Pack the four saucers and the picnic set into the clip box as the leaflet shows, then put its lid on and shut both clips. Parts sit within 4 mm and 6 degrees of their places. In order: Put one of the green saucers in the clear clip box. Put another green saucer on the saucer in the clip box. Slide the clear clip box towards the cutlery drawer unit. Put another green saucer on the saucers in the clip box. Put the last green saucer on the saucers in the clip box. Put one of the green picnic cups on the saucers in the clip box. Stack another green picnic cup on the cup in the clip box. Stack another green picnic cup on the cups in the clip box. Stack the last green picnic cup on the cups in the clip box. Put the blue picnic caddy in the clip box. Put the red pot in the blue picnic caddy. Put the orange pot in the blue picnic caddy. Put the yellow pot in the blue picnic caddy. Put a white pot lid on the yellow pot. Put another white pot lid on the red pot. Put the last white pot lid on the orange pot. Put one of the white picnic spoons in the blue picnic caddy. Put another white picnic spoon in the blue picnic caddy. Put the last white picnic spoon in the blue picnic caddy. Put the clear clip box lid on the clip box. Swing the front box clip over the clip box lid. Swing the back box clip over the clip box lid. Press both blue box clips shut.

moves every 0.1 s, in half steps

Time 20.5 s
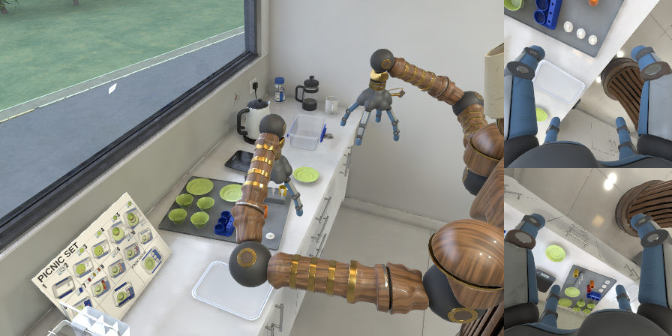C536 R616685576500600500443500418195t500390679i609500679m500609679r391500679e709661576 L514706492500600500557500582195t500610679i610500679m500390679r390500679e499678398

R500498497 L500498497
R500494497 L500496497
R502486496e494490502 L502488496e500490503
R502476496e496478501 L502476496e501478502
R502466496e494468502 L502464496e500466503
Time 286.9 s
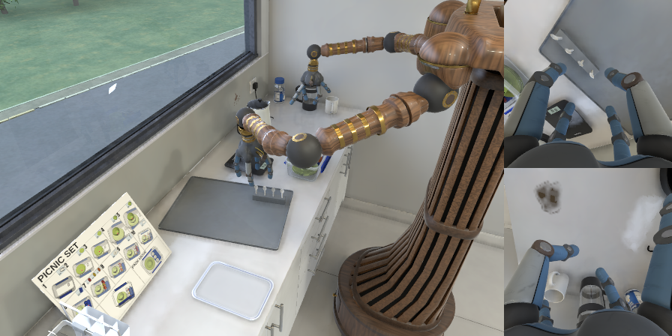C536 R584735756501600498445502584053t500463679i646500658m500536679r354500657e684645734 L500742581510599504476507403119t500570688i588500687m500432688r407500686e540653486

Lt500539491i551500477r456500479
Lt500518494i520500487r483500489
Li512500490r488500491
Lt500503499i509500492r490500492
Lt500501499
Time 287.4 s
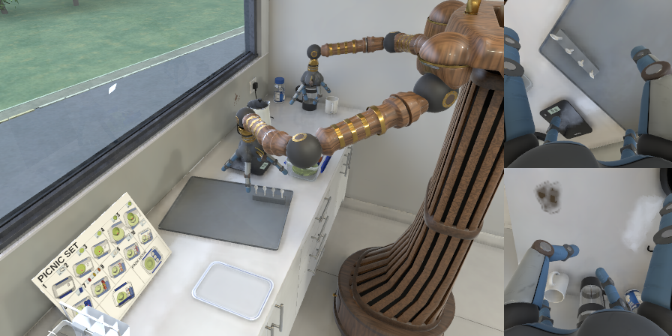C536 R584735756501600498445502584053t500463679i646500658m500536679r354500657e684645734 L500742581510599504476507403195t500610679i640500662m500391679r359500662e540653486

Lt500489500m500504500
Lt500486500m500510499
Lt500488500m500511499
Lt500493500m500510499
Lt500495500m500511500
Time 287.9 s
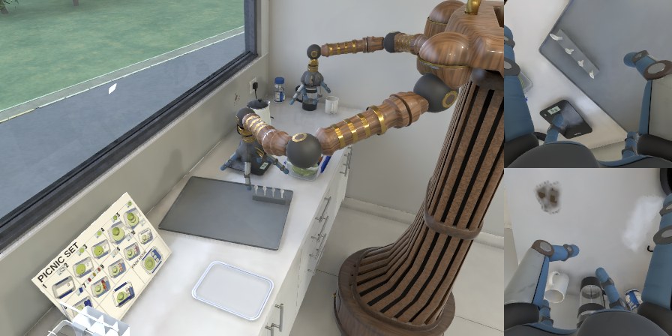C536 R584735756501600498445502584053t500463679i646500658m500536679r354500657e684645734 L500742581510599504476507403172t500595679i645500658m500403679r354500658e540653486

Lt500496500m500512500
Lt500495500m500512500
Lt500493500m500512500
Lt500492500m500512500
Lt500492500m500512500
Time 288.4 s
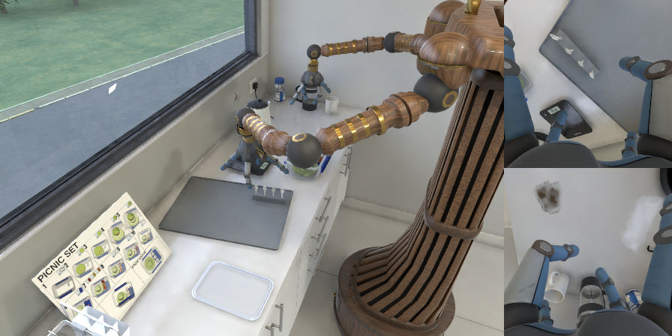C536 R584735756501600498445502584053t500463679i646500658m500536679r354500657e684645734 L500742581510599504476507403145t500586679i645500658m500421679r354500658e540653486

Lt500492500m500512500
Lt500492500m500512500
Lt500492500m500512500
Lt500492500m500512500
Lt500492500m500512500
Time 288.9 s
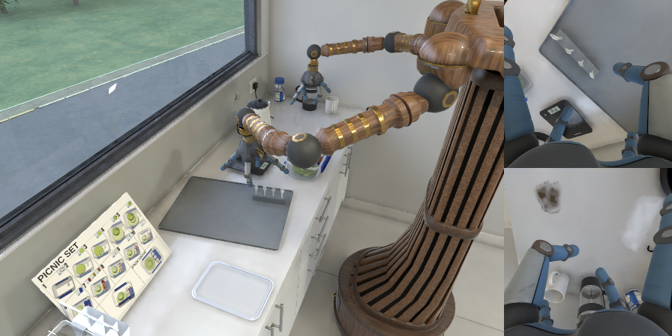C536 R584735756501600498445502584053t500463679i646500658m500536679r354500657e684645734 L500742581510599504476507403114t500573679i645500658m500439679r354500658e540653486

Lt500489500m500512500
Lt500488500m500512500
Lt500488500m500512500
Lt500488500m500512500
Lt500487500m500512500
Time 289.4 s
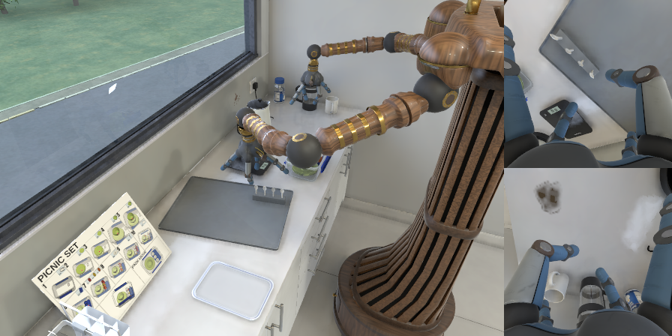C536 R584735756501600498445502584053t500463679i646500658m500536679r354500657e684645734 L500742581510599504476507403079t500555679i645500658m500457679r354500658e540653486

Lt500487500m500512500
Lt500487500m500512500
Lt500487500m500513500
Lt500487500m500506500
Lt500487500m500506500
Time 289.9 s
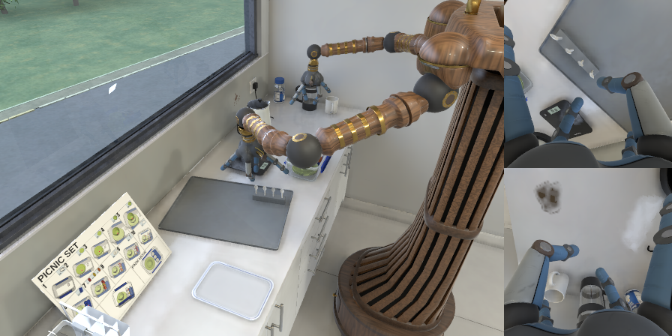C536 R584735756501600498445502584053t500463679i646500658m500536679r354500657e684645734 L500742581510599504476507403041t500534679i645500658m500474679r354500658e540653486

Lt500493499m500502499
Lt500497498i499500502m500508497r501500501
Lt500498500i501500500m500502500r500499500
Lt500499500m500501500
Lt500495499i498500501m500504498r502500501
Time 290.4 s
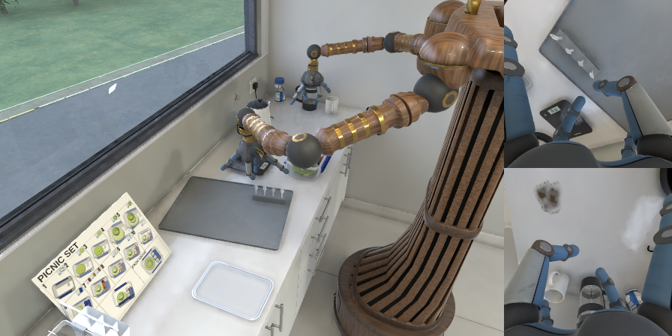C536 R584735756501600498445502584053t500463679i646500658m500536679r354500657e684645734 L500742581510599504476507403028t500526679i646500658m500479679r354500658e540653486

Lt500499500i500500499m500499500r500500499
Lt500499500i501500499m500501500
Lt500497499i498500502m500505498r498500498
Lt500493496i495500505m500511494r501500501
Lt500500501i501500500m500497501r494500495
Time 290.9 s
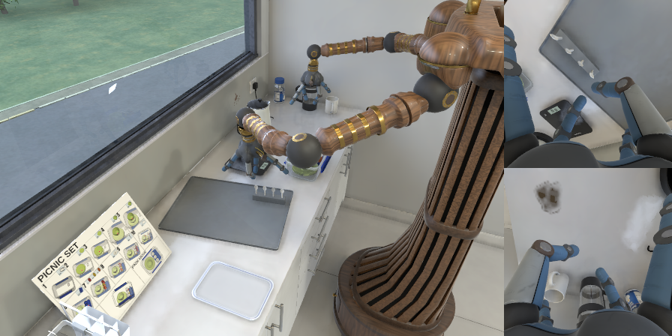C536 R584735756501600498445502584053t500463679i646500658m500536679r354500657e684645734 L500742581510599504476507403017t500521677i643500660m500485676r361500663e540653486

Lt500502502r495500496
L502500496r495500496
L502502496m500496502r497500497
L503504495r498500498
L503504495
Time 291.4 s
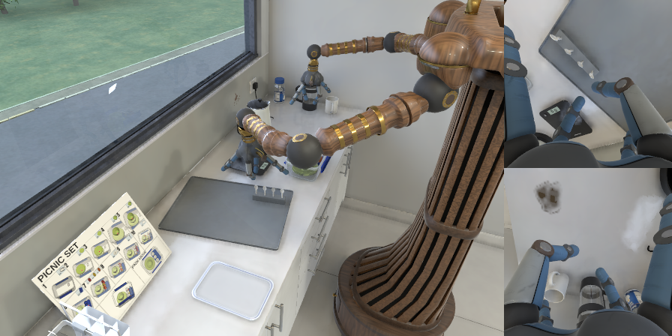C536 R584735756501600498445502584053t500463679i646500658m500536679r354500657e684645734 L500742581510599504476507403026t500523679i645500659m500478679r356500660e540654486

L503504495r497500497
L502504493
L502504493
L502504496
L502504496r496500496
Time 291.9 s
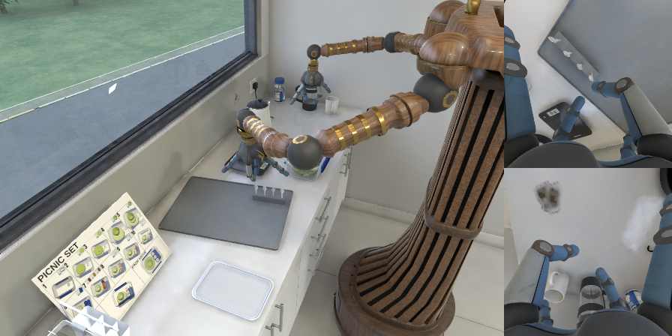C536 R584735756501600498445502584053t500463679i646500658m500536679r354500657e684645734 L500744580510599504476507403026t500523679i645500659m500478679r357500660e540655486

L503504495501500502500
L503504495
L503504495
L503510492
L505522488502502499500
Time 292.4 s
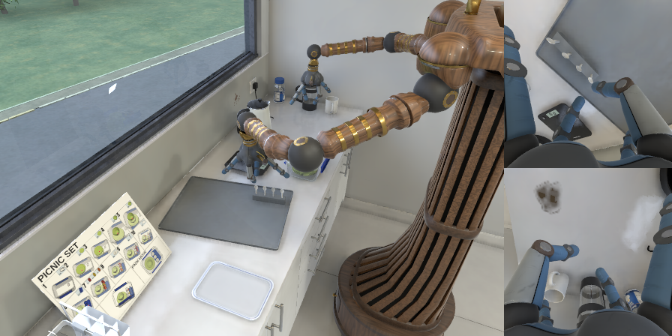C536 R584735756501600498445502584053t500463679i646500658m500536679r354500657e684645734 L500746579510599505476507403026t500523679i645500659m500478679r357500660e541656484

L507534486
L505542488
L503540492e504516510
L502532496
L500520497
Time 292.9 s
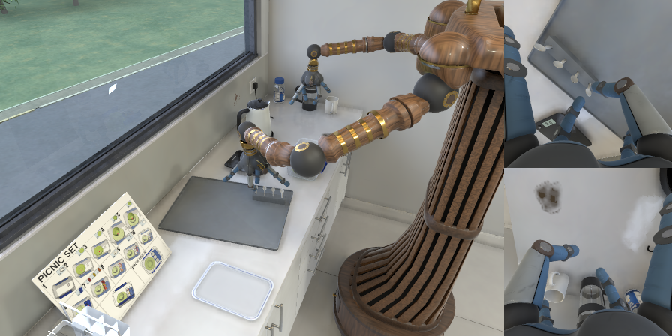C536 R584735756501600498445502584053t500463679i646500658m500536679r354500657e684645734 L501756577511599505475508403026t500523679i645500659m500478679r357500660e543660484

hold
L502500499
hold
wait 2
Lt500498500m500502500r497500498
Lt500495500m500505500
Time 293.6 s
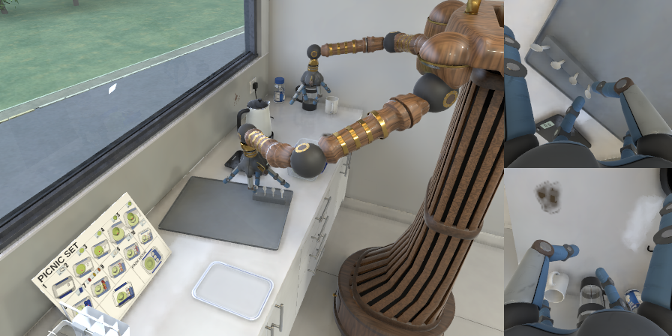C536 R584735756501600498445502584053t500463679i646500658m500536679r354500657e684645734 L501757577511599505475508403026t500523679i645500659m500478679r356500660e543661485

hold
Lt500495500m500505500
Lt500495500m500505500
Lt500495500m500505500
Lt500495500m500506500
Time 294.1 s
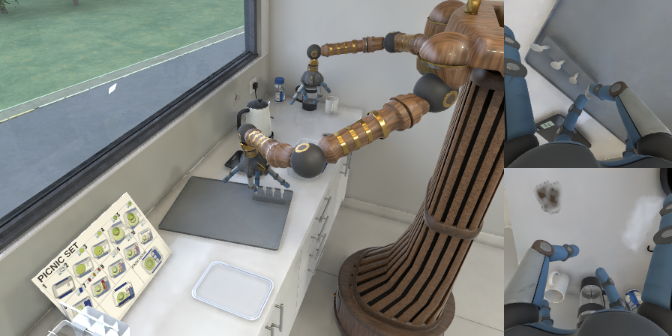C536 R584735756501600498445502584053t500463679i646500658m500536679r354500657e684645734 L501757577511599505475508403012t500516679i645500659m500484679r354500657e543661485

Lt500495500m500506500
Lt500495500m500506500
Lt500495500m500506499
Lt500498499m500504498
Lt500495496i499500501m500510494r504500503
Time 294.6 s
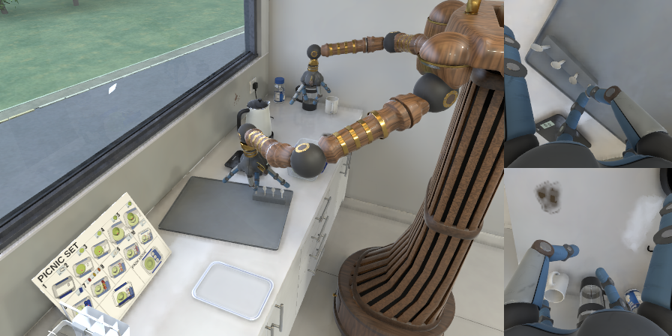C536 R584735756501600498445502584053t500463679i646500658m500536679r354500657e684645734 L501757577511599505475508403001t500510680i645500659m500490680r354500657e543661485

Lt500491494i495500504m500515490r508500506
Lt500490493i491500507m500516490r508500506
Lt500489494i491500507r508500506
L503490497i492500506r508500506
L503478497i492500505r508500505
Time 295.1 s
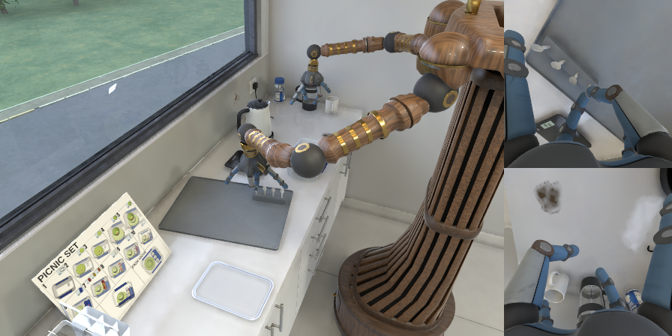C536 R584735756501600498445502584053t500463679i646500658m500536679r354500657e684645734 L501756577511599505475508403000t500509679i635500667m500491679r365500666e543661484

L500470497i492500505r508500505
L500470497i492500505r508500505
L503474497i492500505r507500504
L503480497i493500504r507500504
L500488497r507500504
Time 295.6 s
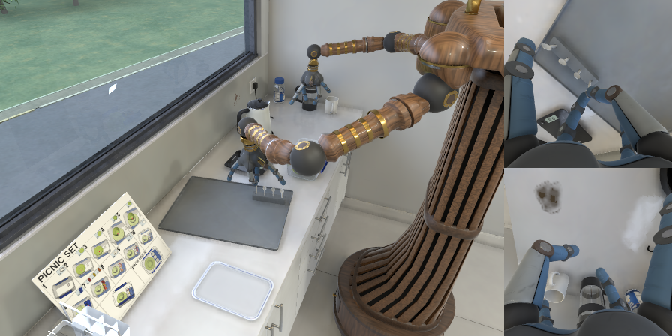C536 R584735756501600498445502584053t500463679i646500658m500536679r354500657e684645734 L501750577510599505475508403000t500509679i623500674m500491679r376500673e543658483

hold
Li497500501r506500503
L503498497
L503496497
L502480499i497500501e494484502
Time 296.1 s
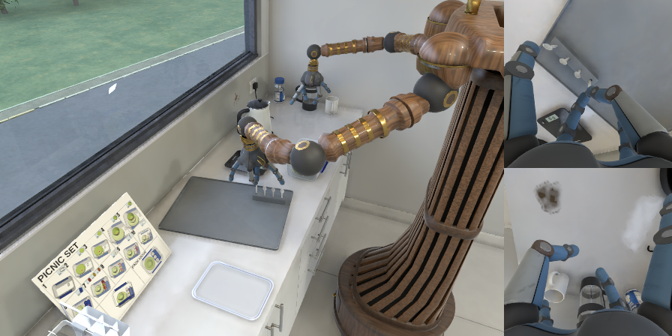C536 R584735756501600498445502584053t500463679i646500658m500536679r354500657e684645734 L501749577511599505475508403000t500509679i618500676m500491679r384500676e543658483

L503460500
L511434509
L523420523500502500500
L538426546500504500500e481466527
L555446566500506500500
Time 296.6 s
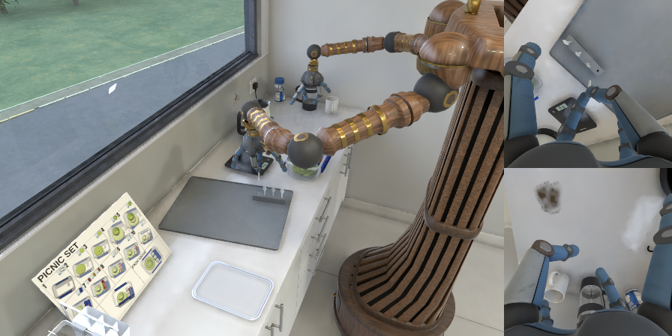C536 R584735756501600498445502584053t500463679i646500658m500536679r354500657e684645734 L504734581510599505475508404000t500509679i616500677m500491679r384500677e540650483

L564464579498506501500
L568478584497506500500e483498571
L568490584499508498500e484498575
L568494584500508500500e488502577
L570496582500506500500e492508582
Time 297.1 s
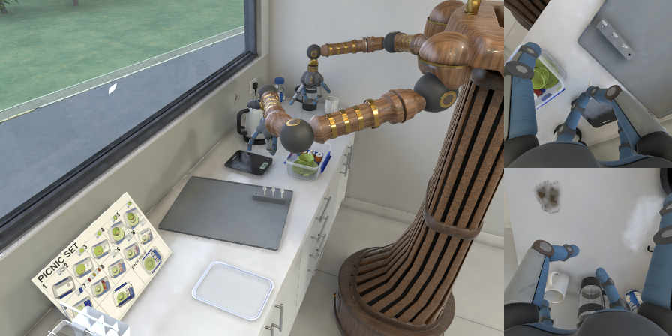C536 R584735756501600498445502584053t500463679i646500658m500536679r354500657e684645734 L524727606509600503468506405000t500509679i616500677m500491679r384500677e535648501

L570498582500506500500e495506582
L569500581500506500500e497504585
L568498584500506500500e501506589
L570498585500508500500e505506594
L571498584500508500500e510506593
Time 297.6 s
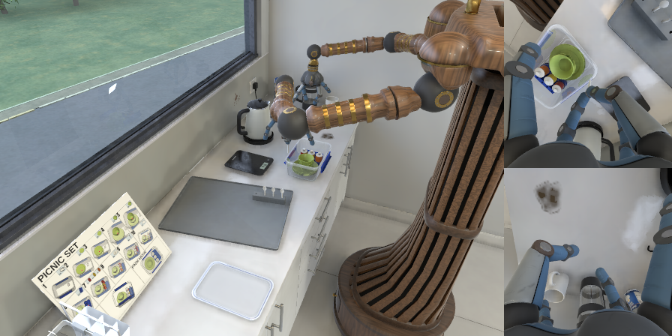C536 R584735756501600498445502584053t500463679i646500658m500536679r354500657e684645734 L542727629510600501462505408000t500509679i616500677m500491679r384500677e535649524

L568498584501506502500e514504594
L568500584503506500500e518502593
L567502582502506499500e522500595
L567502582500506500500
L563504578501506502500
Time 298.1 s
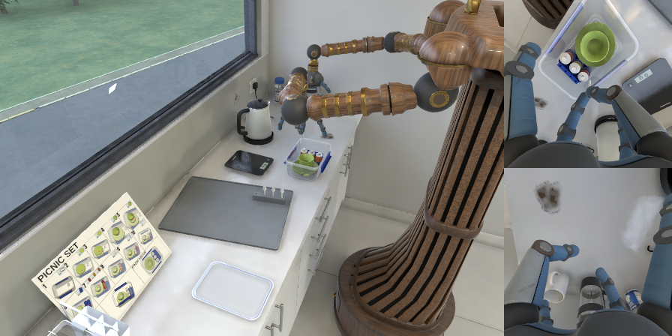C536 R584735756501600498445502584053t500463679i646500658m500536679r354500657e684645734 L560728653510600500457504410000t500509679i616500677m500491679r384500677e540649550

L557506567501506502500
L540506545e525500558
L522504526503502500500
L508502509503502500500
L503500500
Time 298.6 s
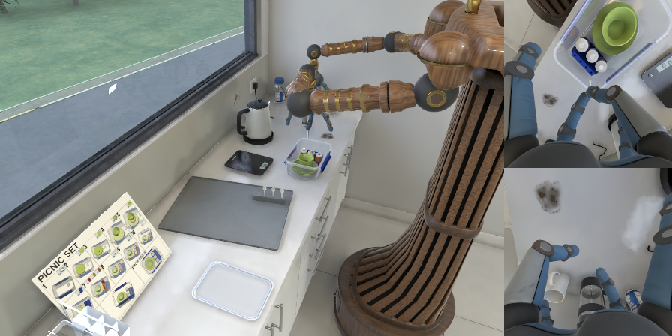C536 R584735756501600498445502584053t500463679i646500658m500536679r354500657e684645734 L570730665509600499454504411000t500509679i616500677m500491679r384500677e545649563

L503498497
hold
hold
hold
hold
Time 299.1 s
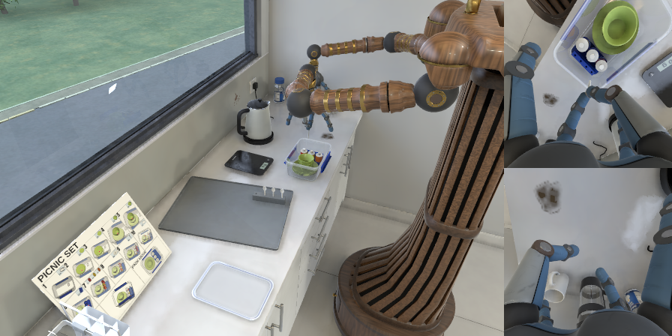C536 R584735756501600498445502584053t500463679i646500658m500536679r354500657e684645734 L570730665509600500454504411000t500509679i616500677m500491679r384500677e545649563

hold
L500518497
L500540497499500498500
L503560497
L502568496e516530512
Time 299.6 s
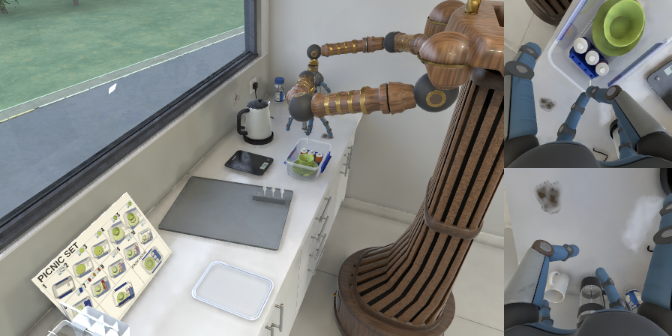C536 R584735756501600498445502584053t500463679i646500658m500536679r354500657e684645734 L570740665510599499454504411000t500509679i616500677m500491679r384500677e547654563

L502554496
L500532497501500502500
L500514497t500489493m500514491
hold
hold
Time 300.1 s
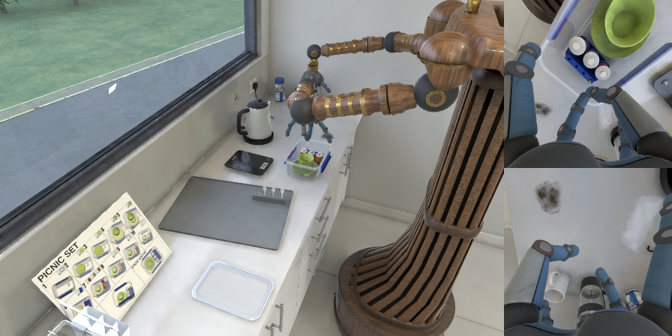C536 R584735756501600498445502584053t500463679i646500658m500536679r354500657e684645734 L570746665510600499454504412000t500509678i616500677m500491679r384500677e549657564

L502498496
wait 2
L500500497
L500502497
L502504496501498502500
L503506497
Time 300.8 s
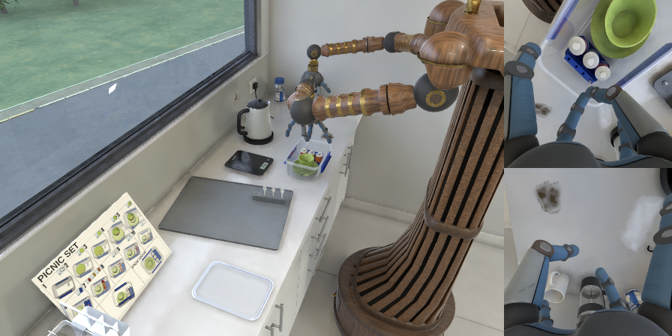C536 R584735756501600498445502584053t500463679i646500658m500536679r354500657e684645734 L570747665509600499454504411000t500509678i616500677m500491679r384500677e549658563

L500506497502498499500
L500508497502498499500
L500508497
L503508497
L502508496
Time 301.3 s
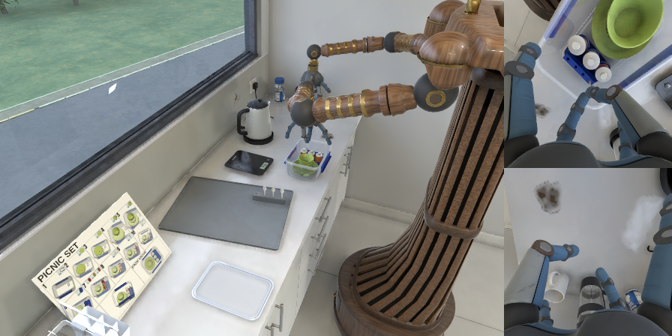C536 R584735756501600498445502584053t500463679i646500658m500536679r354500657e684645734 L570750665510600500455505411000t500509678i616500677m500491679r384500677e549660563

L502508496
L502508496
L503506497
L502504499
hold
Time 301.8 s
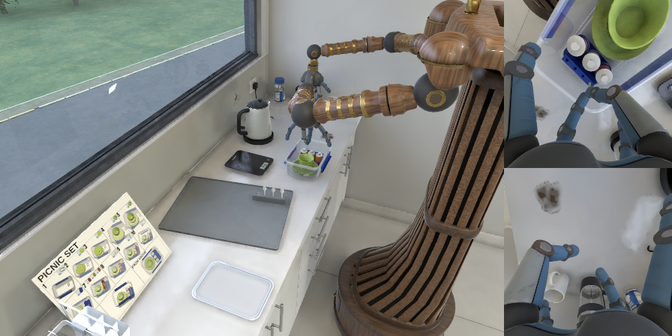C536 R584735756501600498445502584053t500463679i646500658m500536679r354500657e684645734 L570752665510600500455505411000t500509678i616500677m500491679r384500677e550661563

hold
hold
L500498494
L499498493
hold
L500498494
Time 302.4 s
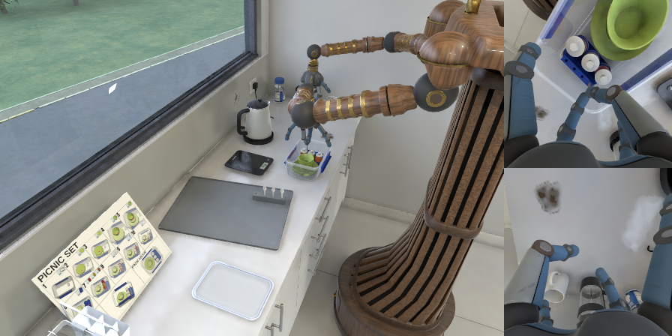C536 R584735756501600498445502584053t500463679i646500658m500536679r354500657e684645734 L570752665510600500455505411000t500509678i616500677m500491679r384500677e550661563

hold
hold
hold
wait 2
L499500496
hold
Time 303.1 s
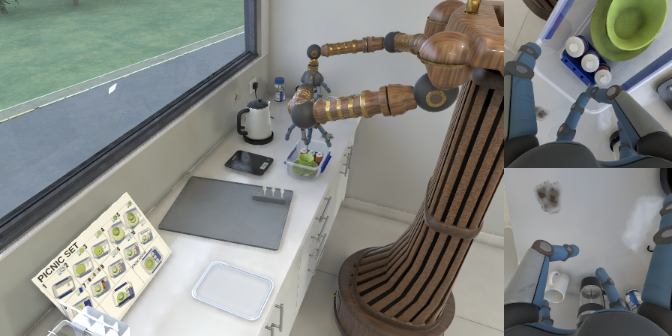C536 R584735756501600498445502584053t500463679i646500658m500536679r354500657e684645734 L569752664510600500455505411000t500509678i616500677m500491679r384500677e550661562

L498498494
L500498494
hold
L502498496
hold
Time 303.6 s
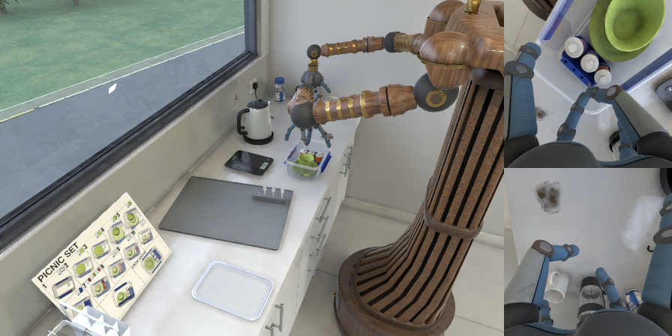C536 R584735756501600498445502584053t500463679i646500658m500536679r354500657e684645734 L569752664510600500455505411000t500509678i616500677m500491679r384500677e549661562

hold
hold
L502498499
L501498502
hold
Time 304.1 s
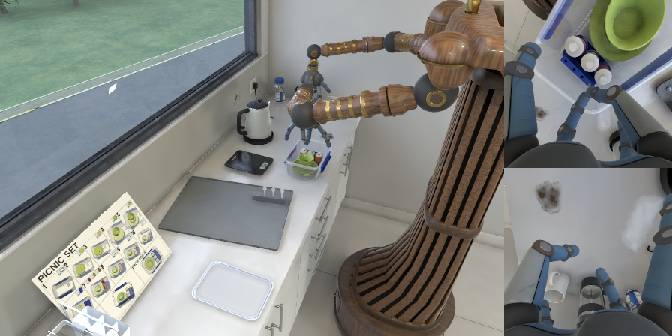C536 R584735756501600498445502584053t500463679i646500658m500536679r354500657e684645734 L569752664510600500455505411000t500509678i616500677m500491679r384500677e550661562

hold
hold
L500500497
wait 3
Lt500495497m500508496
Lt500501500m500501500
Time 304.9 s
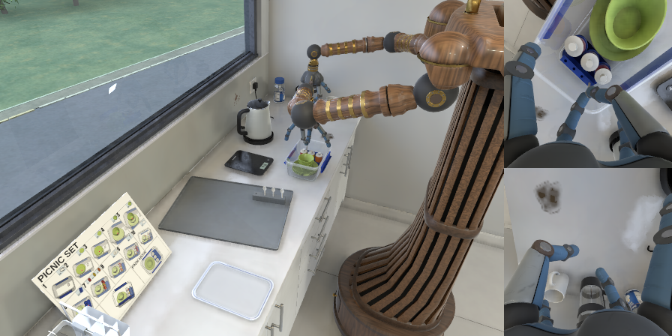C536 R584735756501600498445502584053t500463679i646500658m500536679r354500657e684645734 L569752665510600500455505411000t500510679i616500677m500491679r384500677e550661562

Lm500499500
Lt500501500m500498500
Lt500501499m500498499
Lt500502499m500497499
Lt500503500
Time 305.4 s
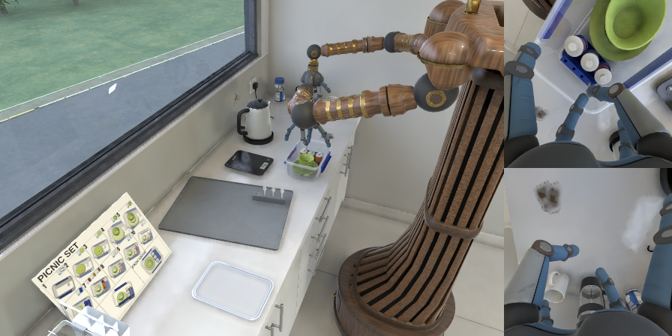C536 R584735756501600498445502584053t500463679i646500658m500536679r354500657e684645734 L569752665510600500455505411005t500512678i616500677m500488678r384500677e550661562

Lt500502500
L503488497
L502472496
L500452497i509500496m500499500r491500496e491474505
L500434497i517500491r481500490e488464505
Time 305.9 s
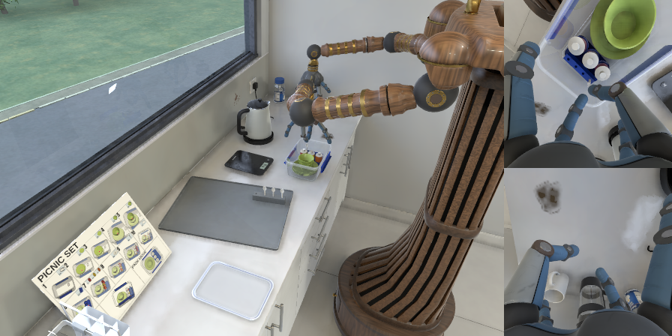C536 R584735756501600498445502584053t500463679i646500658m500536679r354500657e684645734 L569745665509600500455505411008t500514678i620500675m500486678r379500675e548658562

L493440477t500501501i517500490r480500488e482472486
L477466440501496502500i516500489r484500489e472488447
L463486410501494502500i514500489r487500490e467500417
L457496399501494502500i511500492e470504409
L458502401500494500500i507500494r494500495e476506409
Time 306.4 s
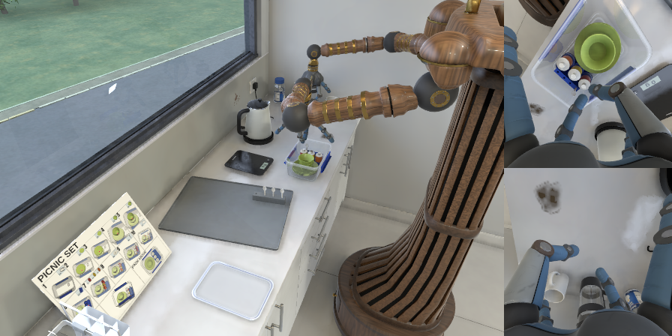C536 R584735756501600498445502584053t500463679i646500658m500536679r354500657e684645734 L561739646508600502459505409010t500515679i644500659m500485678r356500659e540655544

L461504404500494500500e482506412
L462504405498494501500e486504411
L462504405500492503500i505500496e490502410
L461502404i505500496e494500409
L459502402500494500500e499498408
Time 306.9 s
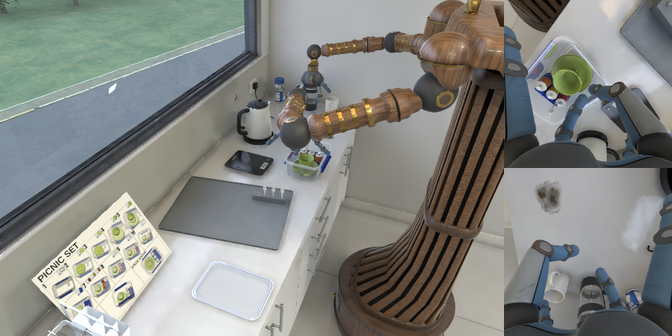C536 R584735756501600498445502584053t500463679i646500658m500536679r354500657e685645734 L550740621506600504464506407010t500515679i644500659m500485678r354500658e536655517

L458500404501492502500e502494408
L459502402500494503500i501500499
L461502404500494503500
L459504405501494502500
L458504404501494502500e518490415
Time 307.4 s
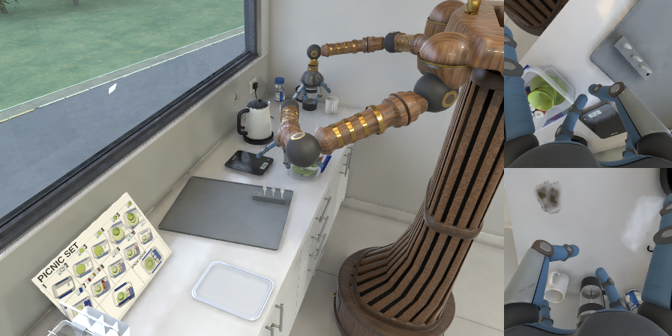C536 R584735756501600498445502584053t500463679i646500658m500536679r354500657e684645734 L538741595503600506470507405010t500515679i646500658m500485678r354500658e539655490

L459502402500494500500e521486418
L462500408500494500500e523488424
L467502420501494502500e523490435
L476502439e519496454
L484500461498496501500e512498474
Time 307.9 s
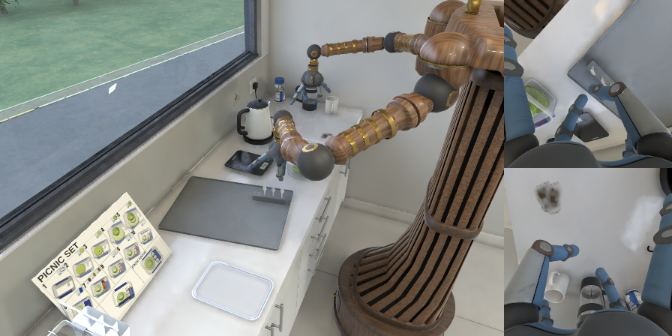C536 R584735756501600498445502584053t500463679i646500658m500536679r354500657e684645734 L529741574502600507474508404010t500515679i646500658m500486678r354500658e546652469

L493500480e503498492
L498500491
L502500496
hold
hold
hold
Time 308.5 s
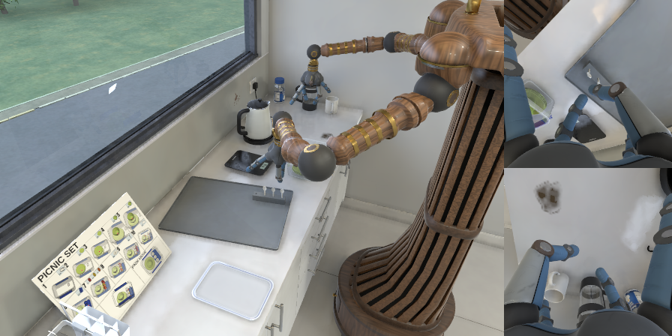C536 R584735756501600498445502584053t500463679i646500658m500536679r354500657e684645734 L529741573502600507475507403010t500515679i646500658m500485678r354500658e547651467

L505510493501502502500t500506500m500494501
L508522491t500508500m500492501
L509530486502504499500m500493500
L508536485
L508542488500502500500m500498500
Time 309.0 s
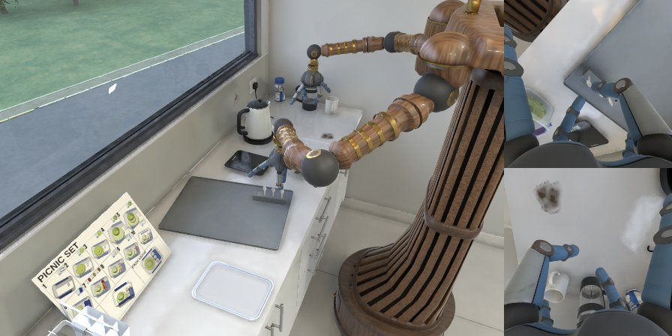C536 R584735756501600498445502584053t500463679i646500658m500536679r354500657e684645734 L530749570502600507473508404025t500523679i646500658m500478679r354500658e549655465

L506544492
L502538496
L503530497
L502514499
hold
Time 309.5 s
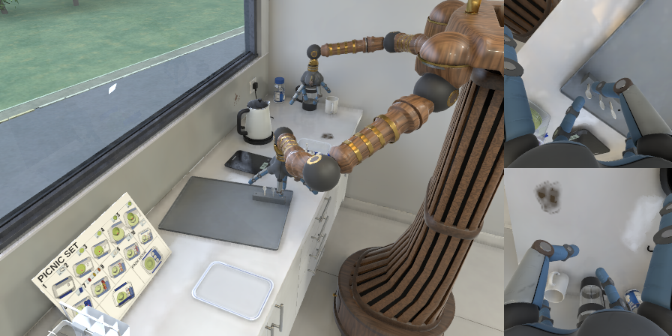C536 R584735756501600498445502584053t500463679i646500658m500536679r354500657e684645734 L531757570502600507473507404026t500523679i646500658m500478679r354500658e551660466

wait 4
L502500499
hold
L502500499
hold
hold
Lt500495500m500505500
hold
Lt500494500m500505500
